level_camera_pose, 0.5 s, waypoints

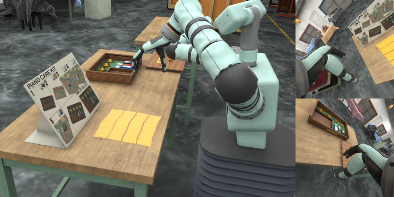R 266 521 1683, 0 100 0, -71 0 70, 59, tips 13 3 105, 18 75 106, 4 75 105. L 22 327 859, 0 100 1, 100 0 5, 76, tips 13 5 104, 18 -83 105, 3 -84 105. Base. Camera 725, 2 45 89, 100 -4 0
R566630671500600500429500570059t500500500i500500500m500500500 L505582465500600501600500505076t500500500i500500500m500500500 B500500500

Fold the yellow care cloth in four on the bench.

R546625664500600500427500568041t500508499i500490500m500492500 L501589471499600501600501501045t500484500i500513500m500514500
